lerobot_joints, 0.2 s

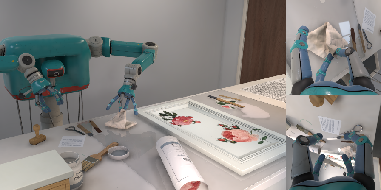R joints 79 59 -72 133 60 -68 -13, 420 -110 138, 47 33 -82, -38 91 15, 70, tips 0 -42 123, 41 0 123, 0 42 123, -42 0 123. L joints 58 72 -66 118 -99 44 -1, 455 202 62, 31 -51 -80, 41 -69 60, 0, tips 0 8 121, 76 0 122, 0 -5 120, -75 0 122. Torso joints 482. Camera 1605 -476 566, -78 54 -30, 57 82 1
{"right_j1.pos": 79.1, "right_j2.pos": 58.9, "right_j3.pos": -71.8, "right_j4.pos": 133.3, "right_j5.pos": 59.9, "right_j6.pos": -67.8, "right_j7.pos": -12.6, "right_grip.pos": 56, "right_thumb_x.pos": 0.0, "right_thumb_y.pos": -41.8, "right_thumb_z.pos": 123.0, "right_index_x.pos": 41.3, "right_index_y.pos": 0.0, "right_index_z.pos": 123.2, "right_middle_x.pos": 0.0, "right_middle_y.pos": 41.7, "right_middle_z.pos": 123.1, "right_ring_x.pos": -41.6, "right_ring_y.pos": 0.0, "right_ring_z.pos": 123.0, "left_j1.pos": 57.6, "left_j2.pos": 72.0, "left_j3.pos": -65.7, "left_j4.pos": 118.3, "left_j5.pos": -98.9, "left_j6.pos": 44.1, "left_j7.pos": -0.5, "left_grip.pos": 0, "left_thumb_x.pos": 0.0, "left_thumb_y.pos": 8.3, "left_thumb_z.pos": 121.3, "left_index_x.pos": 75.7, "left_index_y.pos": 0.0, "left_index_z.pos": 121.9, "left_middle_x.pos": 0.0, "left_middle_y.pos": -4.9, "left_middle_z.pos": 120.3, "left_ring_x.pos": -75.2, "left_ring_y.pos": 0.0, "left_ring_z.pos": 121.7, "t1.pos": 482.4}

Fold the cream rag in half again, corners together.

{"right_j1.pos": 79.1, "right_j2.pos": 58.9, "right_j3.pos": -71.8, "right_j4.pos": 133.2, "right_j5.pos": 59.9, "right_j6.pos": -67.8, "right_j7.pos": -12.6, "right_grip.pos": 55, "right_thumb_x.pos": 0.0, "right_thumb_y.pos": -41.9, "right_thumb_z.pos": 123.0, "right_index_x.pos": 41.4, "right_index_y.pos": 0.0, "right_index_z.pos": 123.3, "right_middle_x.pos": 0.0, "right_middle_y.pos": 41.4, "right_middle_z.pos": 123.0, "right_ring_x.pos": -41.3, "right_ring_y.pos": 0.0, "right_ring_z.pos": 123.0, "left_j1.pos": 55.5, "left_j2.pos": 73.1, "left_j3.pos": -65.5, "left_j4.pos": 118.7, "left_j5.pos": -99.1, "left_j6.pos": 41.3, "left_j7.pos": -1.9, "left_grip.pos": 0, "left_thumb_x.pos": 0.0, "left_thumb_y.pos": 4.7, "left_thumb_z.pos": 119.2, "left_index_x.pos": 76.0, "left_index_y.pos": 0.0, "left_index_z.pos": 121.6, "left_middle_x.pos": 0.0, "left_middle_y.pos": -0.8, "left_middle_z.pos": 118.3, "left_ring_x.pos": -75.2, "left_ring_y.pos": 0.0, "left_ring_z.pos": 121.6, "t1.pos": 482.4}
